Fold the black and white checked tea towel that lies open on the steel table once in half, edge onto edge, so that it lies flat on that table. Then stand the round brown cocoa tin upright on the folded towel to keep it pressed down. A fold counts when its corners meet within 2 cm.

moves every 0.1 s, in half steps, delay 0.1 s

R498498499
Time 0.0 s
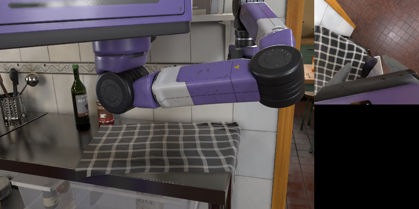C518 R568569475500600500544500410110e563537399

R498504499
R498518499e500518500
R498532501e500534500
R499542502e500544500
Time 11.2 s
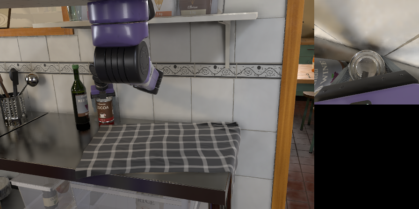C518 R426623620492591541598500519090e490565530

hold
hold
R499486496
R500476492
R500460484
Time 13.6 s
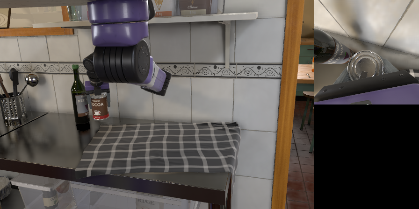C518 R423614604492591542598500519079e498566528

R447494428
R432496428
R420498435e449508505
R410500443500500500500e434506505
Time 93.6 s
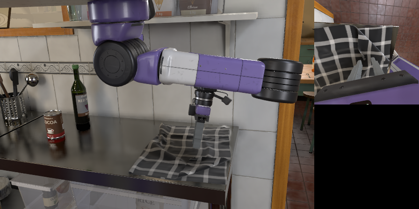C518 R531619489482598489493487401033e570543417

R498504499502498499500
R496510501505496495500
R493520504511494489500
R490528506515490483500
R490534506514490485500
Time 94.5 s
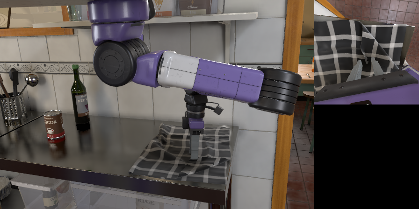C518 R529630491494600500500500400033e568550414

R500516500501500498492
R502508501
R500500500500500500484
hold
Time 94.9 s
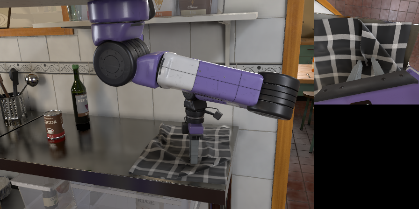C518 R529634491495600500500500400025e568553415

R498498499500500500493
hold
R500498500500500500495
R500496500500500500495
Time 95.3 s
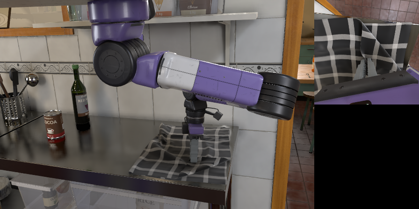C518 R529634491495600500500500400009e568553415

R498496499
hold
hold
hold
hold
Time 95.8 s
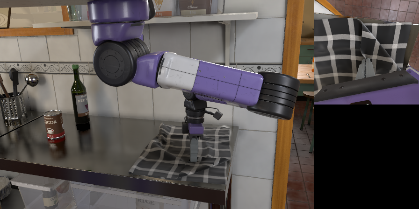C518 R529634491495600500500500400002e568552415

R502484494499496502500
R503470488497490503500
R508460479495486505500e502470484
R510456472495482505500e500462477
R514464464495476505500e498460470
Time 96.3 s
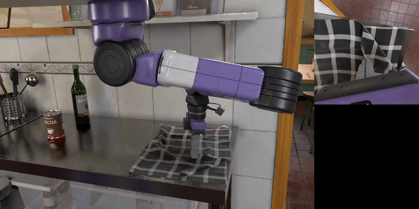C518 R530629489493600498506498400002e568548413

R515476460495472505500e494464467
R516482455497468505500
R519486453497466505500
R518494455497466503500
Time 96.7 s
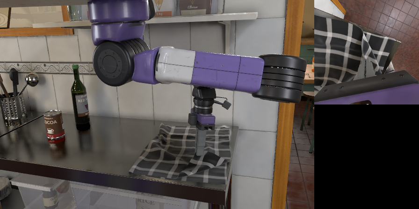C518 R533623481490599494524496403002e566539405

R517500459498466501500
R516504463499466502500
R516508465502466501500
R513512466502466499500
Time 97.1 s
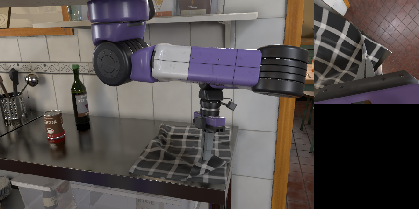C518 R537623471490599489552496415002e563534398

R513514468502466499500
R514514471502468499500
R513516475502472499500e484502475
R510518478500482500500
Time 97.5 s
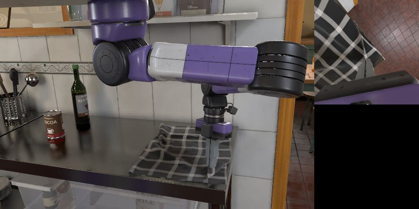C518 R540626464493599489570497429002e560532391

R511520482500492500500
R510522484
R506520487
R502510492
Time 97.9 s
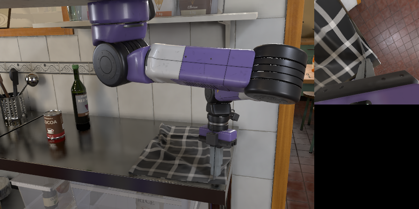C518 R543631459494599490578498437002e557534387

hold
R500498500
hold
hold
R498504501502500499500
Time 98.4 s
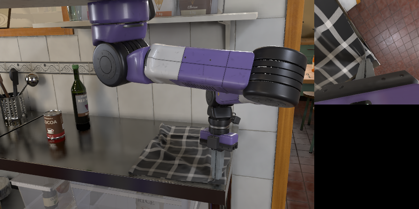C518 R544633458494599489578498437002e556535386

R498508501502500499512
R498504501502500499500
R500502500
R501502498
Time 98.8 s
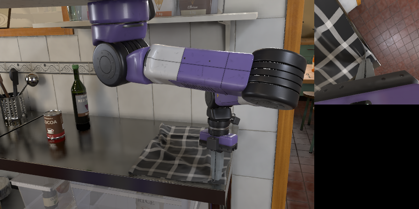C518 R544634458496600491578498437012e556536385

R503500497
R511498490
R519498484
R524498480
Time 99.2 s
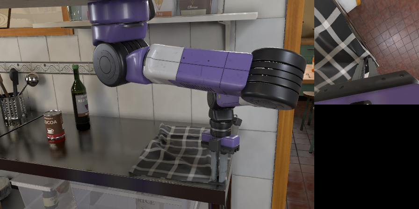C518 R546634457495600491578498437014e555535384

R524494480
R516474488498502501500
R507454498495504503500
R497444520495510503500e514474518
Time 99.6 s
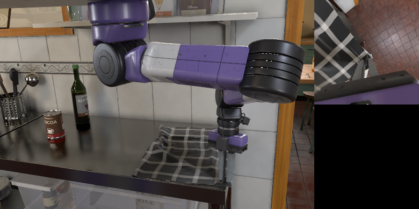C518 R550632453495599491577498437014e553531382

R485446541495516503500e527484538
R474458567493524502500
R466472588493530502500
R461478597493530502500
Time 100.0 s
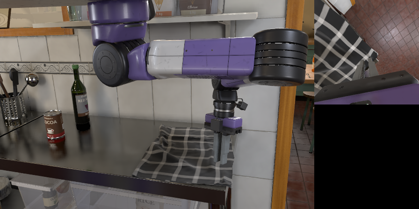C518 R546621465491599487567496426014e559527391

R459478599494530500500
R456478596496532501500
R452480595495532503500
R448482592496530501500
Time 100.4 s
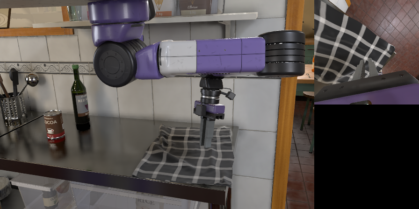C518 R537616486487598485547493412014e570529415

R443486590496530499500
R437488587502532494500
R434492584505532491500
R431494581507530489500
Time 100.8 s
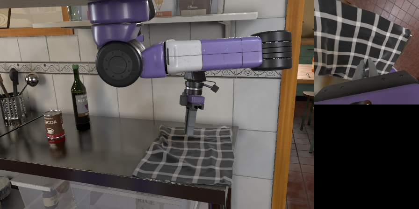C518 R524614506486598486524490404014e574530440

R429496578508530488500
R424496575505530489500e480508611
R422498572505530489500e471510614
R425498571507530489500
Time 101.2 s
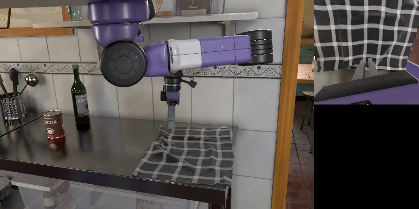C518 R508613524492599492501492400014e571531464

R430498566507528489500
R448498548504520493500
R467498530503512495500
R484498514
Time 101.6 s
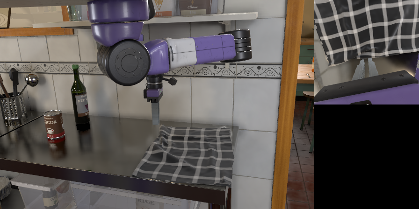C518 R495614537499600496483496402014e563531486

R495496503502502501500
hold
hold
R499498498
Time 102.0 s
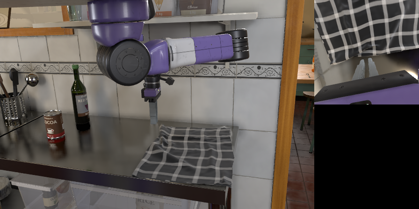C518 R493614538499600497481497402014e561531489

hold
R505502491500500500503
R512508480
R524516463502498499492
R539526440502496499500
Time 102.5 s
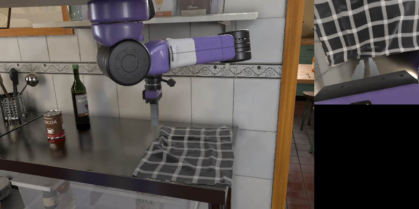C518 R495615535499600497481497402017e562532487

R548534424502496499489
R550538420502498499500
R544540429502498499495
R531544448
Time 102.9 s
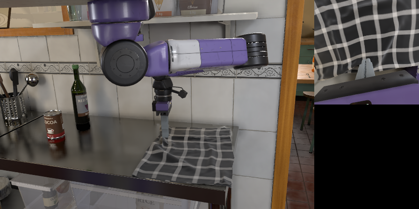C518 R504622521500600499483499401002e569534470

R514546471500498500500
R493542494
R476530512
R465512524
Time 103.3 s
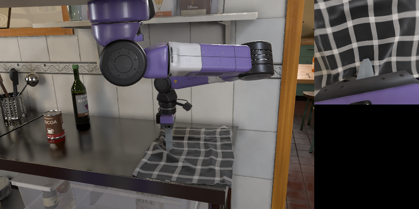C518 R507634514500600500485500401000e571540462

R461500531
R459498530
R459498528
R459498528
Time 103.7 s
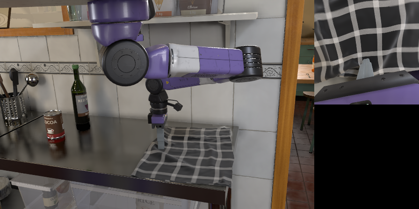C518 R499635521500600500485500401000e567544474

R467500524
R479504515
R486506515
R484504522e486518521
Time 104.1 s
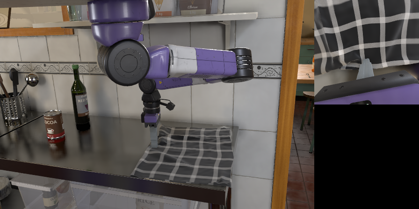C518 R492636526500600500485500401000e563546483

R477500531e481514530
R473500538
R474498541
R476494537
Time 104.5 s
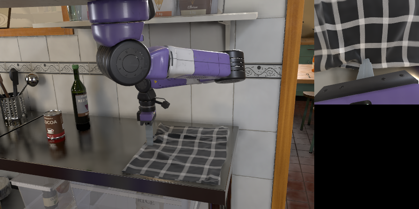C518 R487636533500600500484500401000e559549490

R480476528
R488448513
R483436508
R466438511
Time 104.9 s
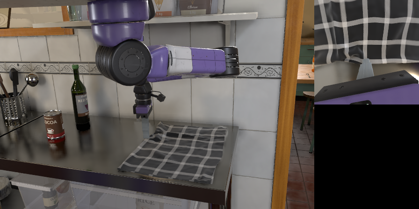C518 R484628539500600500484500401000e556546495

R457450515
R463464513
R475480508
hold
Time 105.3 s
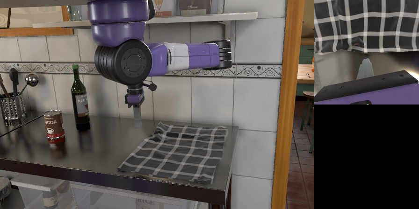C518 R476619542500600500485500401000e551540503

R498496499
hold
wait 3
R501498496
hold
